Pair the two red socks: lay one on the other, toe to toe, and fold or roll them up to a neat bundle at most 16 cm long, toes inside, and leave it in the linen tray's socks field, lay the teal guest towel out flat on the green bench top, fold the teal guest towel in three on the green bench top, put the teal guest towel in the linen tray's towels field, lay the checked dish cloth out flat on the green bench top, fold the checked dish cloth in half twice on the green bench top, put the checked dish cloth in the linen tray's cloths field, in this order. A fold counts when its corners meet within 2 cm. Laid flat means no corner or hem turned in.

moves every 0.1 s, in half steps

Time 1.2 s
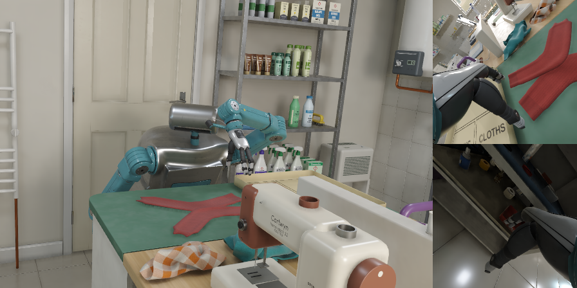C512 R427785655500600500554500416096t515488623i521606624m504606625e391686720 L529608651500600500446500584096t515512623i521394624m504394625e569582717

hold
Re507502505
Re518508516
Re527512523
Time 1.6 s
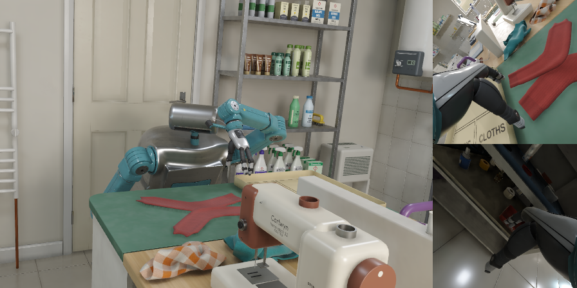C512 R427786655500600500554500416096t515488623i521606624m504606625e393687721 L529608651500600500446500584096t515512623i521394624m504394625e569582717

Re536514526
Re544514526
Re552516525
Re558516525
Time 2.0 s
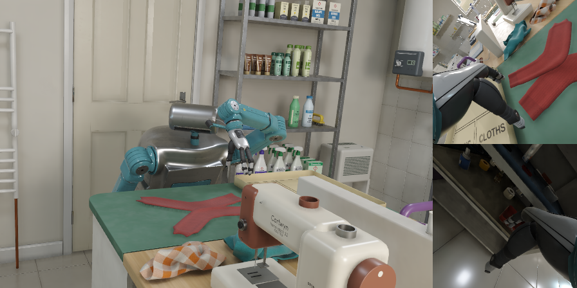C512 R427785655500600500554500416096t515488623i521606624m504606625e402690726 L529608651500600500446500584096t515512623i521394624m504394625e569582717

R478494513
R444486534
R421476545
R419470545
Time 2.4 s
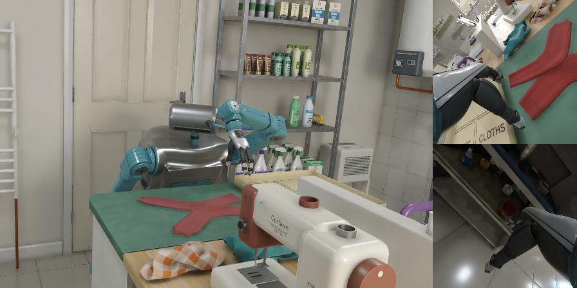C512 R415782663500600500554500416096t515488623i521606624m504606625e398685732 L529608651500600500446500584096t515512623i521394624m504394625e569582717

R425466542
R431462539
R441460528
R452458516
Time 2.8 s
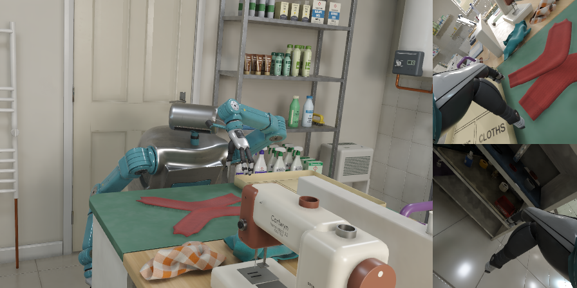C512 R402773670500600500554500416096t515488623i521606624m504606625e387675738 L529608651500600500446500584096t515512623i521394624m504394625e569582717

R459458508
R462456499
R465452495
R469448492
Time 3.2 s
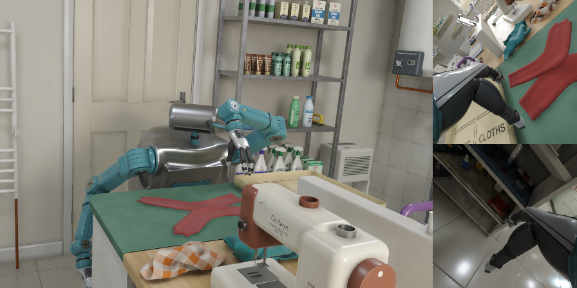C512 R394763670500600500554500416096t515488623i521606624m504606625e381668741 L529608651500600500446500584096t515512623i521394624m504394625e569582717

R473444492
R473442492
R471438492
R471436494
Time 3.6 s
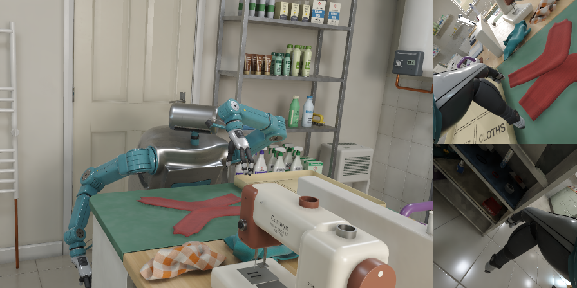C512 R387750668500600500554500416096t515488623i521606624m504606625e376659742 L529608651500600500446500584096t515512623i521394624m504394625e569582717

R473432494
R475430491
R475426491
R475422491
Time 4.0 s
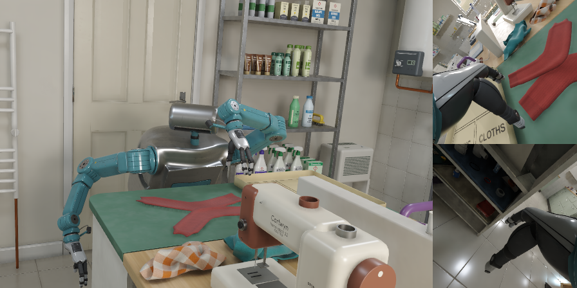C512 R382734667500600500554500416096t515488623i521606624m504606625e372648744 L529608651500600500446500584096t515512623i521394624m504394625e569582717

R477420491
R477418491e502472518
R477412493e520498528
R479406495e522506527
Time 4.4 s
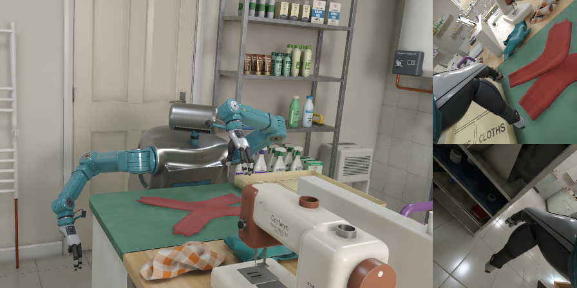C512 R377715665500600500554500416096t515488623i521606624m504606625e372642748 L529608651500600500446500584096t515512623i521394624m504394625e569582717

R481402494e515502518
R477400493e503490508
R483426494
R494466497
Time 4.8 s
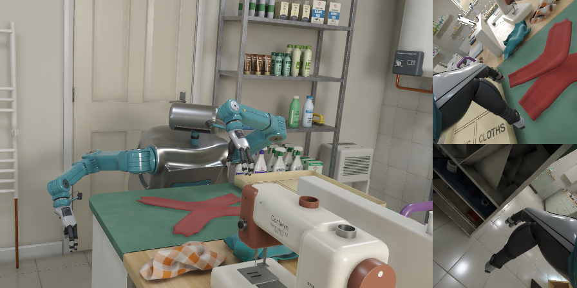C512 R373698664500600500554500416096t515488623i521606624m504606625e373640751 L529608651500600500446500584096t515512623i521394624m504394625e569582717

hold
hold
hold
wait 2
R502498498 L500494500
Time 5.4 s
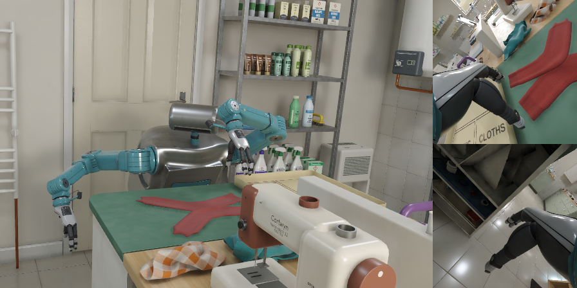C512 R373697664500600500554500416096t515488623i521606624m504606625e373639751 L529608651500600500446500584096t515512623i521394624m504394625e569582717

R504492497e498500500 L498484502e497500496
R502482498e494496503 L498476502e495496495
R500472500e490486503 L498468502e494486499
R500464502500500498500e487476506 L498462502498500498500e490476503
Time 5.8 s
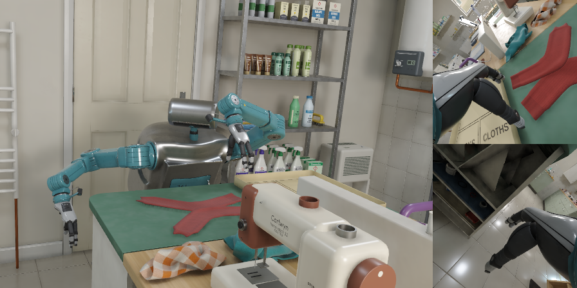C512 R374693663500600500554500416096t515488623i521606624m504606625e372638751 L528602651500600500446500584096t515512623i521394624m504394625e568580717

R500458500e485470506 L498456502e489470506
R500450500e482466504 L498450502e485466506
R500442500e483462506 L500444500e483462506
R500442500e483462506 L500444500e481460509
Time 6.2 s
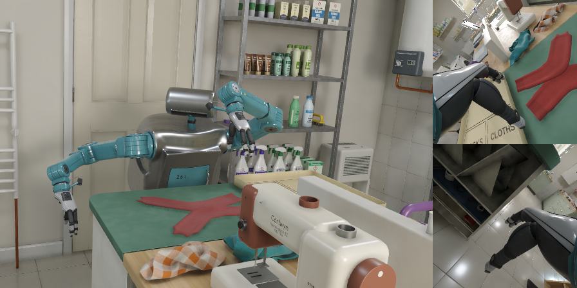C512 R374683663501600500554499416096t515488623i521606624m504606625e369631752 L528592652500600499446501584096t515512623i521394624m504394625e565573718

R500452500e484464504 L500450500e485462508
R498458500e484466504 L500458500e487466508
R500458500e486468504 L500458500e487464510
R500464500e488472504 L500464500e489468508
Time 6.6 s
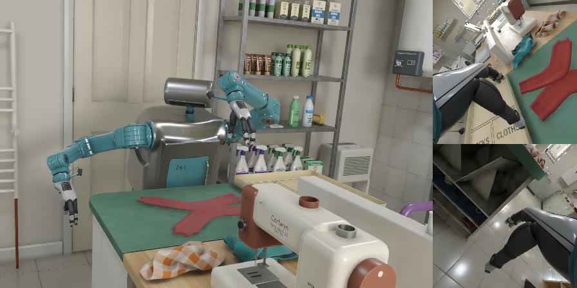C512 R373672664501600500554499416096t515488623i521606624m504606625e365623753 L528580652500600499446501584096t515512623i521394624m504394625e561565720

R500462500e488470504 L500462500e489468508
R500456500e486466502 L500456500e487462510
R500454500e486464502 L498454500e485460508
R500454500e486462502 L500454500e485462508
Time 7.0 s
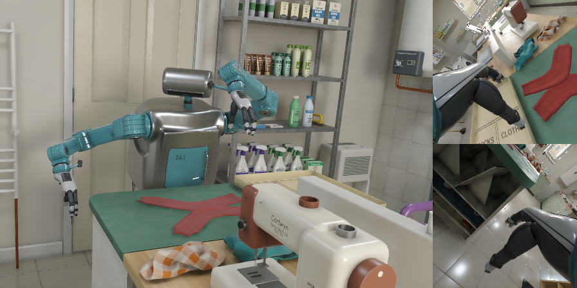C512 R373662664501600500554499416096t515488623i521606624m504606625e362616753 L528571652500600499446501584096t515512623i521394624m504394625e558557722

R500454500e486462502 L502456500e485462508
R500460500e488468502 L502462500e489466510
R500460500e490468501 L500462500e487466506
R500458500e488466502 L500456498e485462506
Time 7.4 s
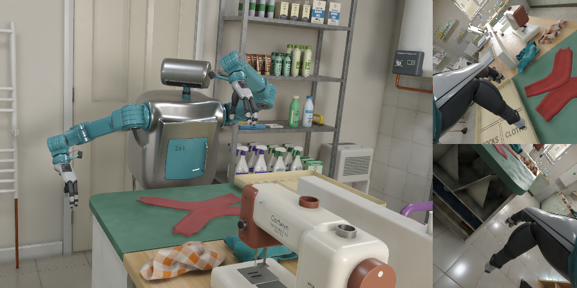C512 R373653664501600500554499416096t515488623i521606624m504606625e359609754 L528562652500600499446501584096t515512623i521394624m504394625e555549724

R500456500e488462502 L500454500e483460508
R500458500e488466500 L500460500e487464508
R500466500e492472501 L500468498e489470506
R500462498e492470499 L502462498e486468504
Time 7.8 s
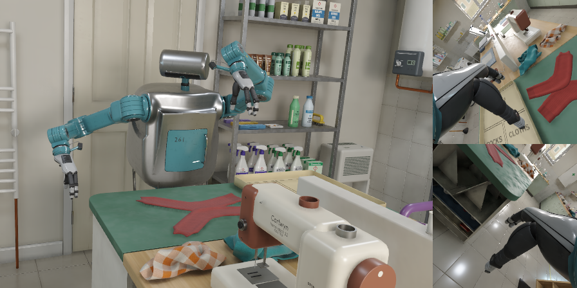C512 R373645664501600500554499416096t515488623i521606624m504606625e357602754 L528554651500600499446501584096t515512623i521394624m504394625e552541725

R500458500e490464499 L500458500500500500500e485462506
R500460502e490464499 L500460500e487464506
R502460500e492466499 L502462500e486466504
R502456498e492464497 L502458500e484464504
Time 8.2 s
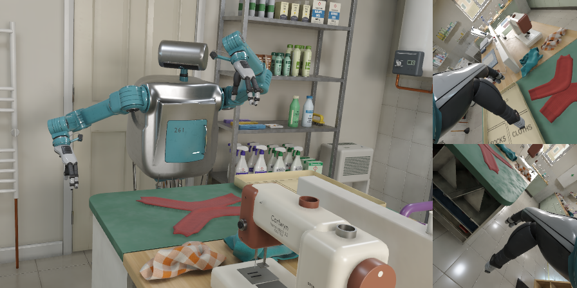C512 R374636663501600500554499416096t515488623i521606624m504606625e355594753 L529545651500600500446501584096t515512623i521394624m504394625e549534726

R500454500e490462497 L500456500500500500500e484462504
R498460500e492466499 L500462498e486466504
R500464500e494468499 L502466498e486470502
R500466500e494470499 L502468498e488472502
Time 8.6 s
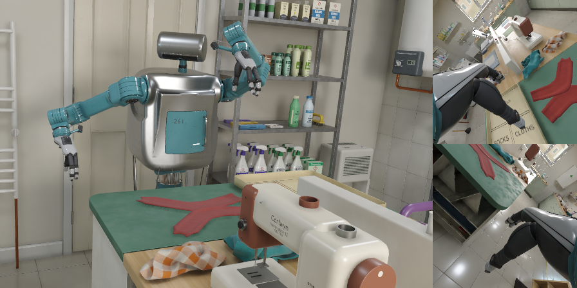C512 R373627663501600500554499416096t515488623i521606624m504606625e353587753 L529536651500600500446500584096t515512623i521394624m504394625e546526727

R500470500e496472499 L500472500500500500500e490476501
R500478500500500502500e498476498 L500480498e492482499
R500488500 L500488498
hold
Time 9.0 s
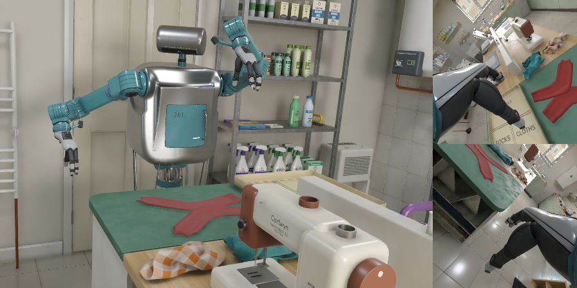C512 R373623664500600500554500416096t515488623i521606624m504606625e352582753 L529533651500600500446500584096t515512623i521394624m504394625e544522727

L502500500
hold
R500498500
hold
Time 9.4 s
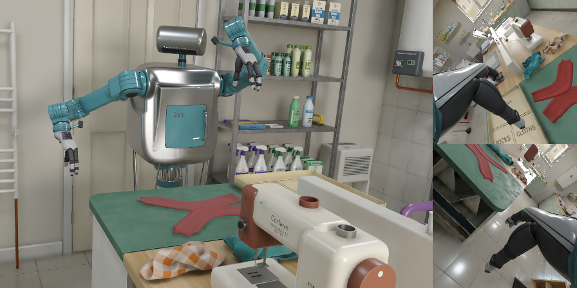C512 R373623664500600500554500416096t515488623i521606624m504606625e352582753 L529533651500600500446500584096t515512623i521394624m504394625e544523727

E504497
E524483
E554461
E582440
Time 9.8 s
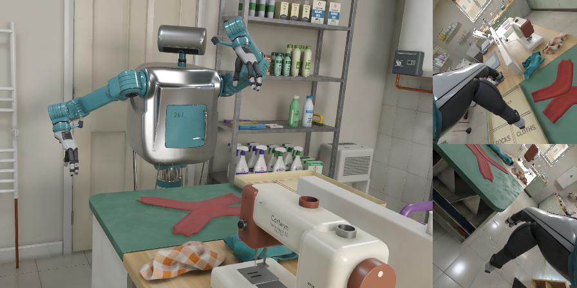C512 R373623663500600500554500416096t515488623i521606624m504606625e352582753 L529533651500600500446500584096t515512623i521394624m504394625e544522727

E595431
E587437
E560457
hold
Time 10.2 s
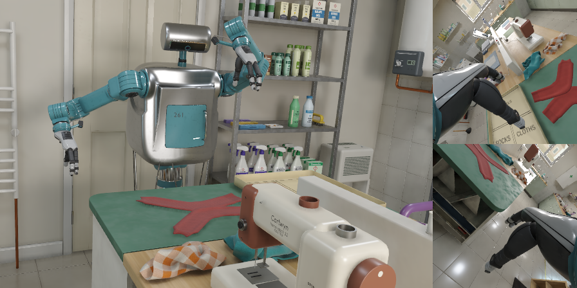C512 R373623663500600500554500416096t515488623i521606624m504606625e352582753 L529533651500600500446500584096t515512623i521394624m504394625e544522727

hold
hold
hold
hold
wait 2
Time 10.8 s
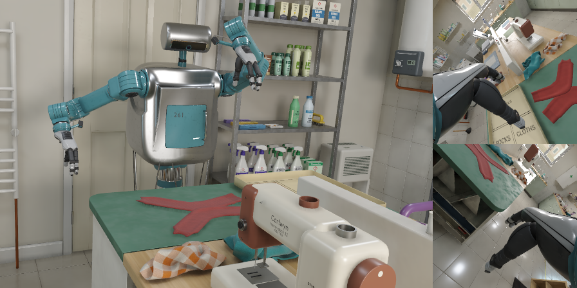C512 R373623663500600500554500416096t515488623i521606624m504606625e352582753 L529533651500600500446500584096t515512623i521394624m504394625e544522727

B503496498
B509486495
B517475492
B524465488
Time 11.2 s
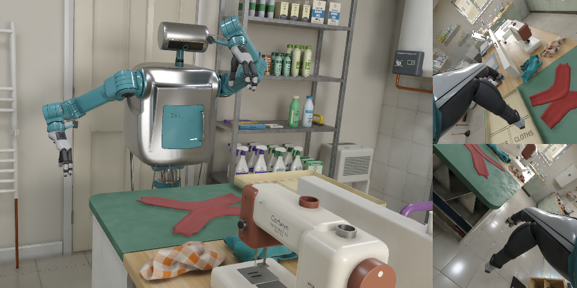C512 R368623657500600500552500415096t515488623i521606624m504606625e349582748 L523533642500600499448500585096t515512623i521394624m504394625e541522720

B529457485
B532452484
B533450483
B533450483
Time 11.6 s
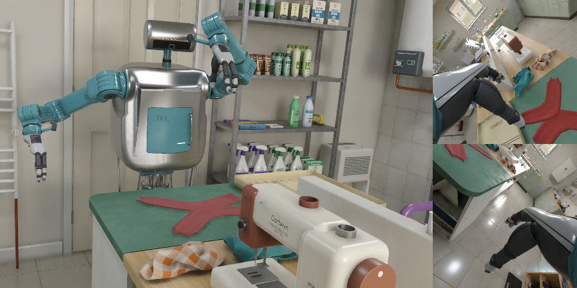C512 R351623638500600500548500412096t515488623i521606624m504606625e338582731 L505533614500600500452500588096t515512623i521394624m504394625e528522693

B531453484
B528459486
B522466488
B516476491
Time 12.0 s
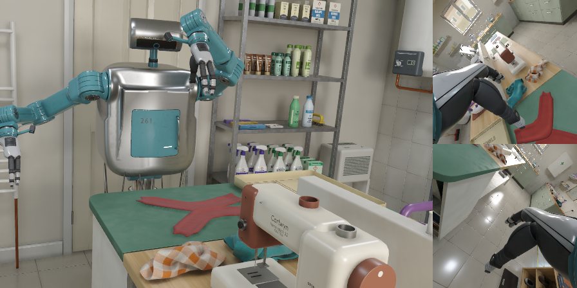C512 R337623623500600500544500410096t515488623i521606624m504606625e327582716 L490533593500600500456500590096t515512623i521394624m504394625e515522670

B509487495
hold
hold
hold
